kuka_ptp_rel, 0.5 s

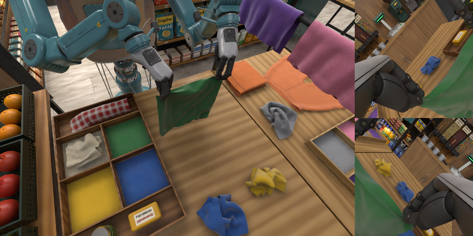R joints 74 4 -56 89 24 -88 46, 593 40 1010, 17 4 -99, 95 25 17, 0, tips 15 39 125, 21 47 125, 4 46 125. L joints 51 16 -4 106 29 -98 -2, 594 235 1017, 17 -5 -98, -94 30 -18, 0, tips 12 -40 124, 21 -47 125, 5 -49 124. Torso joints 275. Base. Camera 889 -71 1379, -47 26 -85, 42 91 4

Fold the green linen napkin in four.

R: PTP_REL {A1 -1.88, A2 -0.08, A3 -1.22, A4 1.04, A5 -1.63, A6 0.46, A7 1.27}
R: GRIP(0.1)
L: PTP_REL {A1 -2.01, A2 1.01, A3 0.80, A4 1.24, A5 0.14, A6 -0.43, A7 0.13}
